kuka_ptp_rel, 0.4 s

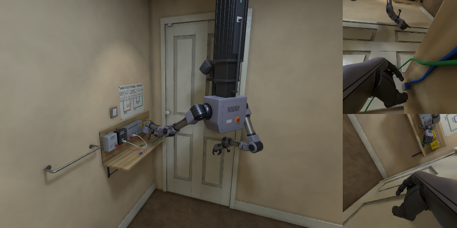R joints -35 1 121 28 -43 -70, 300 -230 677, 39 -19 -90, 63 77 11, 15, tips 14 25 124, 22 67 126, 5 43 74, -11 40 66, -27 38 59. L joints 46 17 47 77 -88 -141, 670 243 843, 64 -44 -63, 45 88 -16, 17, tips 14 -24 124, 22 -69 126, 5 -43 74, -11 -40 66, -27 -38 59. Torso joints 566. Base. Camera -990 1017 1532, 85 -47 -24, -49 -87 0

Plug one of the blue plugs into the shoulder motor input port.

R: GRIP(15.3)
L: PTP_REL {A1 0.90, A2 -0.23, A3 -2.31, A4 -0.44, A5 0.11, A6 -1.06}
L: GRIP(17.0)
